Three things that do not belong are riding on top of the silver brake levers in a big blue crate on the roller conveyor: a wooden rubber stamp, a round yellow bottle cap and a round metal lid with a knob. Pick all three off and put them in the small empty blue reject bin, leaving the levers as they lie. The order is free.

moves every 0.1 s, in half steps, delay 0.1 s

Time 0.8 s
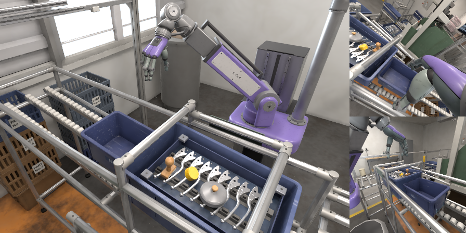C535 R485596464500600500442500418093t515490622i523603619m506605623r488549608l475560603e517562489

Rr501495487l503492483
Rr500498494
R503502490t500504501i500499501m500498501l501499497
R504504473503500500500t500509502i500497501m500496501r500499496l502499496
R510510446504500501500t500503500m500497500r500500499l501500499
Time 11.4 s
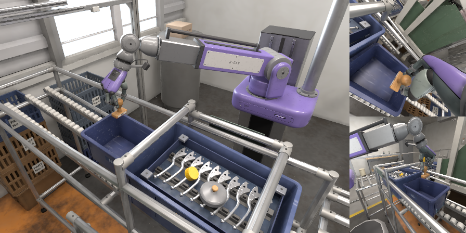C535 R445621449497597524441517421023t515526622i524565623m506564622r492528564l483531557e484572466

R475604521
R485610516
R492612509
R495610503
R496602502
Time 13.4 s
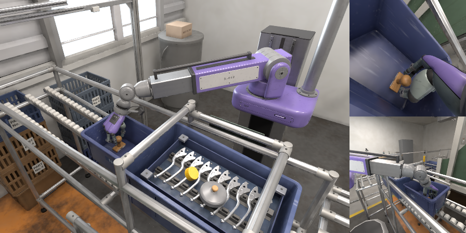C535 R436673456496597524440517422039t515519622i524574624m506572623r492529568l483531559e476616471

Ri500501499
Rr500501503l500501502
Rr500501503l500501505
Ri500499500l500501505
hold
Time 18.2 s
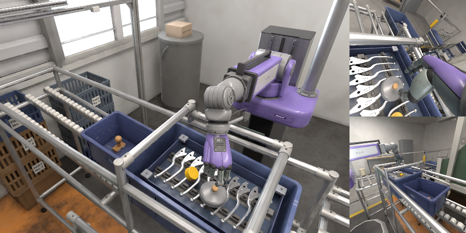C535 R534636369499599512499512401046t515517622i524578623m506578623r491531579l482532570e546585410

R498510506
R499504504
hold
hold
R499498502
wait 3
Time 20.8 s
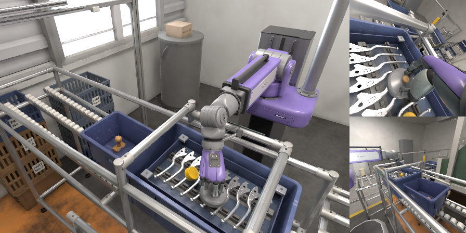C535 R532653371499599511499511401034t515524622i523573623m506573623r491531578l482532570e545599413

Rt500504500i500496500m500496500
Ri500494500m500495500r500500499
Rt500504500i500495500m500495500
Rt500503500i500495500m500496500
Rt500503500i500494499m500495500
Rt500503500m500495500
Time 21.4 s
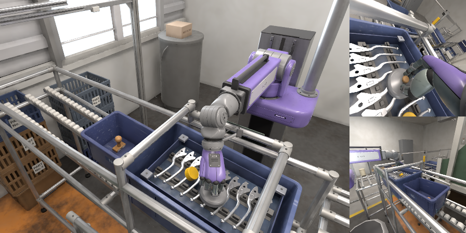C535 R532653371499599511499511401022t515529622i524567623m506566623r491532579l482532571e545599413

Rt500503500i500495499m500495500
Rt500499500i500502500m500495500
Rm500495500
Rt500503499i500502500m500499499l500501500
Rt500509498i500498500m500499499r500499497l501500498
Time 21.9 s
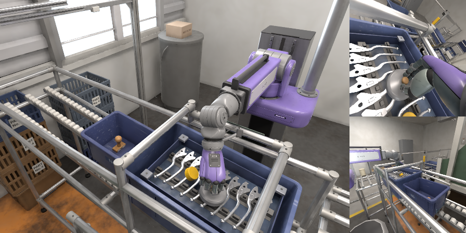C535 R532653371499599511499511401018t515529622i524564622m506560623r491532579l482532571e545599413

Rt500508498i500498500m500500499r500499496l501499496
Rt500505499m500498499r500499496
R499496502t500505498i499497499m500496498r500499496l501499496
R500486500t500506498m500495498r500499496l502500496
R500470500r500499496l502500496
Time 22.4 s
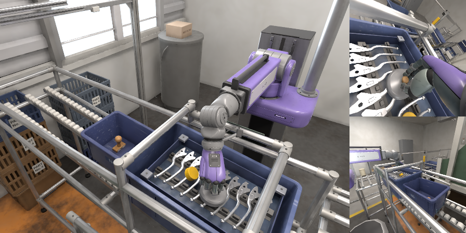C535 R532653371499599511499511401015t515532621i524564623m506561623r491530575l482531566e545599413

R503450500t500507498r500499496l501500496
R504438501r500499496l501500497
R503440503r500499496l500500497
R499450502t501508498i500497500r500499496l500500497
R499470502t501509497i500496499m499495498r500499496
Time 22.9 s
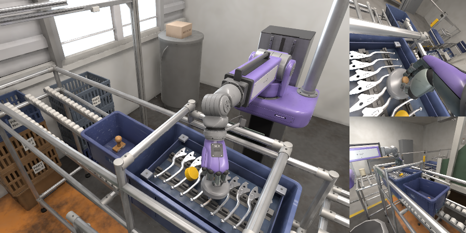C535 R533641371499599511499511401014t515532621i523564622m507560622r492529570l484531560e546590413

R499488502t500507498i500497500m499496499r500500496l500500498
hold
hold
R497480503500504500500t500507498i499496499m500496498r500501498l501500501
R495456506499506502500
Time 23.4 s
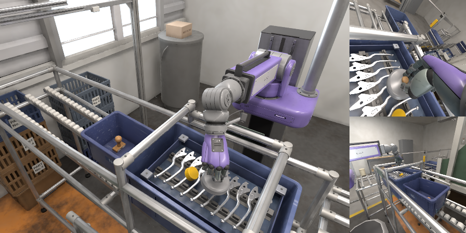C535 R533637371499599511499511401014t515533621i524564623m506560623r492529565l483531557e545587413

R490428510499510502500
R482408516499514502500
R466400526499518502500t500509498m500496499
R450404539499518502500t500510497i499495499m500495499r500500498
R433418551498520499500t501511496
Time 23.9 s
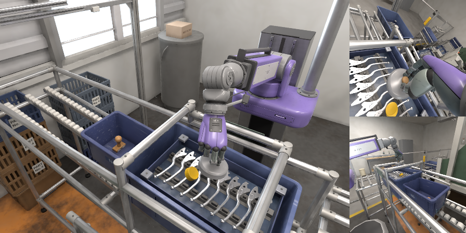C535 R529620374499599511489510401014t515533622i523563623m506560622r492529565l483531557e544573415

R421436560498520499500t501511496i499494499m500494498l501500500
R412454565499520502500
R409466568500518503500m500494497
R409480571499516502500
R408490572499516502500
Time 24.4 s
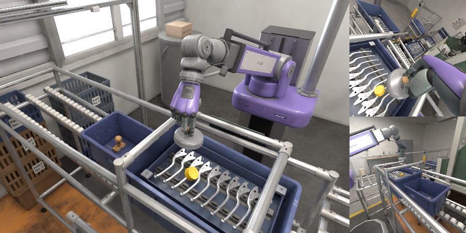C535 R509604388500600509472509404013t515533622i523563623m506560623r492529565l484531557e531561427

R407500577499516502500
R408504580500516503500
R408502580500516503500
R409500578500516503500
R409502578499516502500
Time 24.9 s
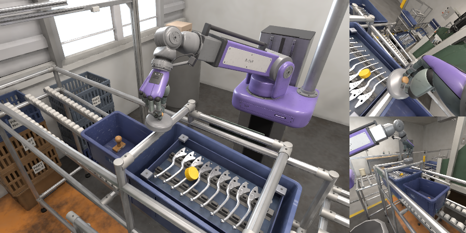C535 R486604407501600507459507409013t515533622i523563623m506559623r492529565l484531557e515560442

R409508578499516502500
R409518575500518503500
R412530571500518503500
R423548561500516503500
R432568553500512500500
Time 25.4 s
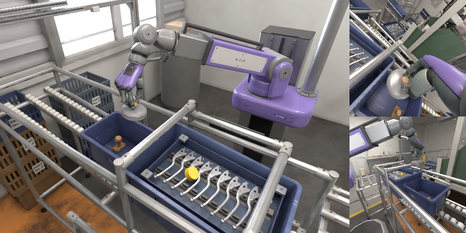C535 R463607426501600506446506416013t515533622i523563623m506559622r492529565l484531557e498563456

R445588543
R457600535502502501500
R468610523
R477618515500500503500
R482620509
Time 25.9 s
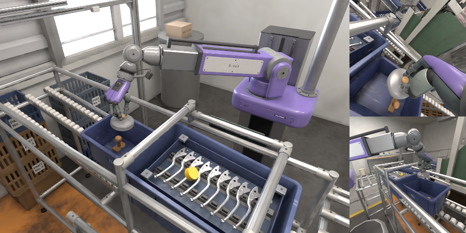C535 R450629436502600506442506419013t515533622i523563623m506559622r492529565l484531557e486581463

R487618507
R492614507
R496612505t499511496m500495498
R496604502
R496596499
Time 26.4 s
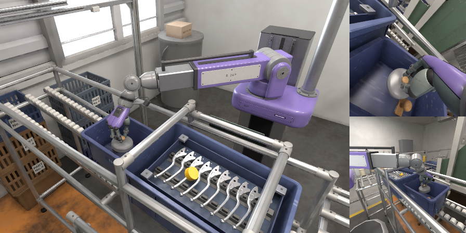C535 R446659438501600506442505419013t515533622i523563623m506559622r492529565l484531557e483606465

R497578500
R497560503
R499540504
R497526503t501508498i500496499m500496499
R500512503t500503500i500499500m500499500r500500499
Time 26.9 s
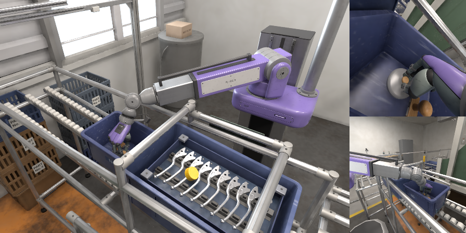C535 R445678439501600506442505419013t515533622i523563623m506560623r492529565l484531557e482622465

Rt500499500i500501500m500500499r500500501
Rm500500499r499500500
Rt500499499m500500499r500500499
Rt500499500i500501500m500501500r500500499
Rt500497500i500504500m500503500
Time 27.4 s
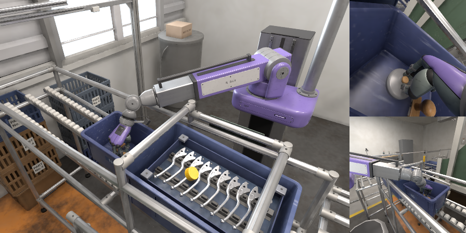C535 R445680439501600506442505419017t515531622i524565623m506561623r492529565l484531557e482623466

Rt500493500i500508499m500510500r500500503l500500502
Rt500492500i500508500m500510500r499501505l499500508
Ri500504500r499501506l499500507
Rl499501510
Rr500501503
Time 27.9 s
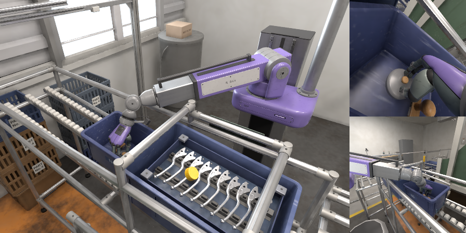C535 R445680439501600506442505419034t514523622i524573623m506572623r492530571l482530563e482623466

Rr500501503
Rr499501503
Rr499501503l501501502
Rl500501502
Rr500500502
hold
Rl501501501
hold
R501500498
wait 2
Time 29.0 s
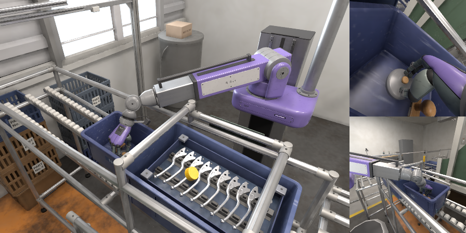C535 R445680439501600506442505419034t514523622i524572623m506572623r491531578l482532570e482623465

hold
R501480498
R503462497i500501500m500501500
R507438498501498498500
R508420499503496500500t501498500i500502500m500502500
R511404496503494500500
